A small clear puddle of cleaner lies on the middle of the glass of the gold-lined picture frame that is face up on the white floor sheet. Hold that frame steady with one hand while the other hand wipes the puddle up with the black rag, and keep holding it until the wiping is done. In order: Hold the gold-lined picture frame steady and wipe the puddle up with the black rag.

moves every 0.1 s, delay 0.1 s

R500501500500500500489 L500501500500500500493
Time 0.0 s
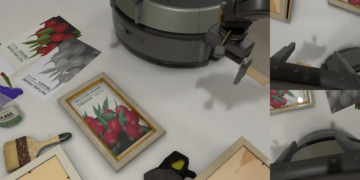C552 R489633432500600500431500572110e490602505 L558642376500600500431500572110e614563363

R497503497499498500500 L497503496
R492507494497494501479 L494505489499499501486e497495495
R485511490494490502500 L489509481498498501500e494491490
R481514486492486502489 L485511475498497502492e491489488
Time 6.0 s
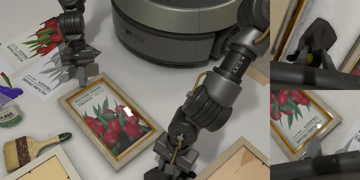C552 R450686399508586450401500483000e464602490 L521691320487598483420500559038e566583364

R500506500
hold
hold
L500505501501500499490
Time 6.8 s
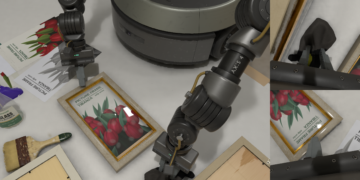C552 R450686399508586450401500483000e464602490 L521691320488598483420500559022e564583364

L501505500500500500490
R500504500 L501505500500500500491
L501505500501500499494
R500505500
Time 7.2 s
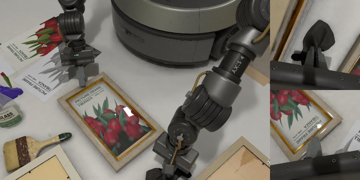C552 R450686399508586450401500483000e464602490 L521691320487598483420500560005e565583364

hold
L501505501500500500500
hold
hold
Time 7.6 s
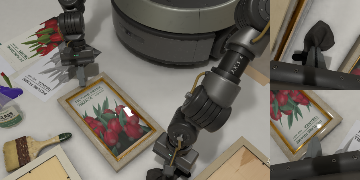C552 R450686399508586450401500483000e464602490 L521691319488598483420500560004e564583364

hold
hold
hold
hold
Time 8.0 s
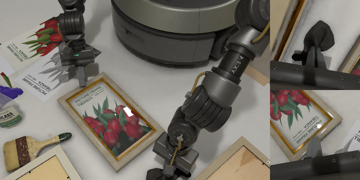C552 R450686399508586450401500483000e464602490 L521691319488598483420500560004e564583364

hold
hold
hold
hold
